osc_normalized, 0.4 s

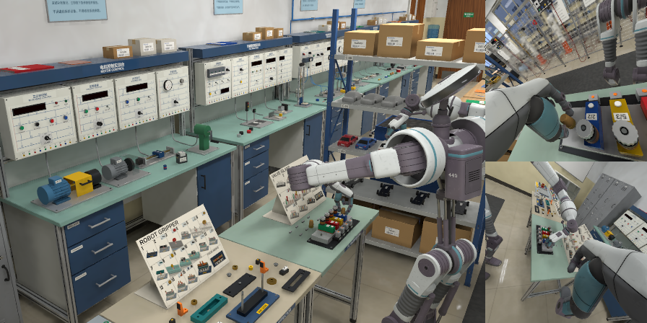R 598 -401 384, 0 0 -100, 17 99 0, 22, tips 24 29 133, 25 88 135, 9 54 92. L 559 3 67, 0 0 -100, 59 81 0, 5, tips 8 -39 153, 37 -75 155, 9 -55 88. Base. Camera -1105 1653 1169, 81 -49 -34, -52 -86 0

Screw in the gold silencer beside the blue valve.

[0.000, 0.000, 0.000, 0.000, 0.000, 0.000, 0.63, 0.000, 0.000, 0.000, 0.000, 0.000, 0.000, 0.000, 0.000, 0.000, 0.000, 0.000, 0.000, 0.000, 0.000, 0.000, 1.00, 0.064, -0.066, -0.011, -0.041, 0.059, -0.012, 0.000, 0.000, 0.000, 0.000, 0.000, 0.000]
